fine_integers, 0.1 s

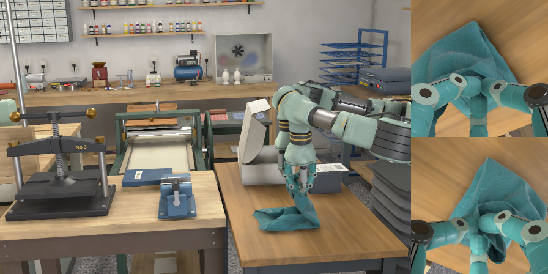R 515 -25 119, -5 6 -100, -11 99 7, 1, tips 0 -9 143, 8 3 143, -7 3 143. L 515 85 118, -5 -5 -100, 10 99 -6, 1, tips 0 9 144, 7 -2 143, -7 -5 143. Base. Camera 860 1265 622, -6 -96 -27, -100 7 -3
51480,-2467,11932,1714,-30844,-975,134,0,-935,14344,795,318,14337,-732,348,14281,51464,8494,11802,-1617,-30853,886,56,0,872,14404,709,-197,14292,-716,-506,14269,0,0,0

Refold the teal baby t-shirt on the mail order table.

53480,-2622,10906,1709,-30870,-970,1408,0,867,13177,-1586,-926,12434,1585,-930,12392,53419,8778,10871,-1624,-30883,874,1506,0,-973,13205,-1629,970,12416,1585,915,12503,-3,-2,-2
